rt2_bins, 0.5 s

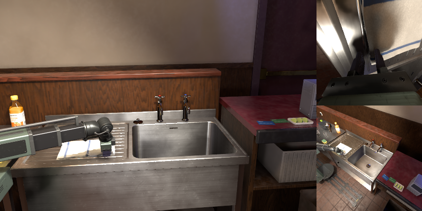R 366 -516 307, 35 5 -93, 93 11 36, 29. Base. Camera -963 -677 966, 95 -8 -30, -9 -100 -1

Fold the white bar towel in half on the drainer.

0 122 127 130 129 119 128 176 128 128 128
